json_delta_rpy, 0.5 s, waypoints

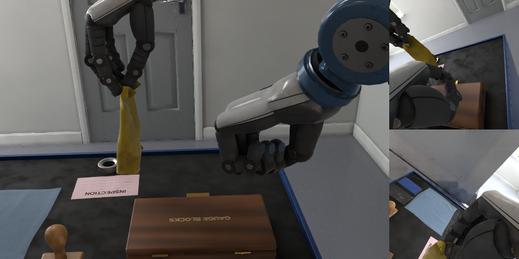R 813 165 220, 2 6 -100, 100 8 3, 0, tips 22 62 174, 31 80 178, 5 76 176, -17 74 172, -39 76 155. L 588 382 131, -1 1 -100, -57 82 1, 0, tips 47 -111 134, 41 -156 172, 8 -57 90, -14 -54 83, -31 -53 77. Camera 702 853 453, -1 -90 -43, -100 3 -2

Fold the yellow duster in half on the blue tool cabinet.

{"right": {"position": {"x": -7.5, "y": -0.7, "z": -3.5}, "rotation": {"roll": 0.5, "pitch": -6.6, "yaw": 0.0}, "thumb": {"thumb_x": 1.0, "thumb_y": 15.0, "thumb_z": -6.0}, "index": {"index_x": -1.4, "index_y": -13.8, "index_z": -5.0}, "middle": {"middle_x": 0.3, "middle_y": -3.3, "middle_z": -1.6}, "little": {"little_x": 0.1, "little_y": 0.0, "little_z": 0.0}}, "left": {"position": {"x": 0.1, "y": 0.0, "z": 0.0}, "thumb": {"thumb_x": 0.0, "thumb_y": 0.0, "thumb_z": -0.1}, "index": {"index_x": -0.1, "index_y": 0.8, "index_z": 0.4}, "middle": {"middle_x": 0.0, "middle_y": 0.0, "middle_z": -0.1}, "ring": {"ring_x": 0.5, "ring_y": -0.3, "ring_z": -0.2}, "little": {"little_x": -0.2, "little_y": 0.0, "little_z": -0.1}}}
